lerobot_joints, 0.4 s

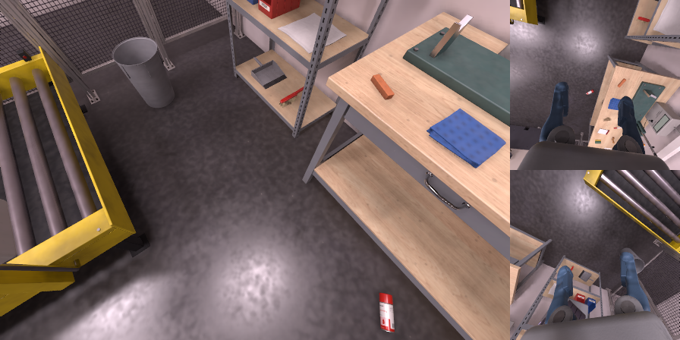R joints 156 -5 -112 113 -67 -68 -7, 98 -460 1450, 0 0 -100, -65 -76 0, 69. L joints 169 -15 15 66 51 -105 -31, 351 108 1555, 0 0 -100, 0 100 0, 72. Torso joints 743. Base. Camera 848 -223 1436, -38 23 -90, 54 84 -1
{"right_j1.pos": 156.3, "right_j2.pos": -5.2, "right_j3.pos": -111.6, "right_j4.pos": 113.0, "right_j5.pos": -67.2, "right_j6.pos": -68.1, "right_j7.pos": -7.0, "right_grip.pos": 96, "left_j1.pos": 169.5, "left_j2.pos": -15.3, "left_j3.pos": 15.5, "left_j4.pos": 65.9, "left_j5.pos": 50.6, "left_j6.pos": -105.0, "left_j7.pos": -31.2, "left_grip.pos": 100, "t1.pos": 743.0, "forward.pos": 0.0, "left.pos": 0.0, "turn_left.pos": 0.0}

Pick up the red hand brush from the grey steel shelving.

{"right_j1.pos": 156.2, "right_j2.pos": -5.3, "right_j3.pos": -111.5, "right_j4.pos": 113.0, "right_j5.pos": -67.2, "right_j6.pos": -68.1, "right_j7.pos": -6.9, "right_grip.pos": 96, "left_j1.pos": 169.4, "left_j2.pos": -15.2, "left_j3.pos": 15.5, "left_j4.pos": 65.8, "left_j5.pos": 50.6, "left_j6.pos": -104.9, "left_j7.pos": -31.2, "left_grip.pos": 100, "t1.pos": 743.0, "forward.pos": -72.0, "left.pos": 4.8, "turn_left.pos": -5.4}
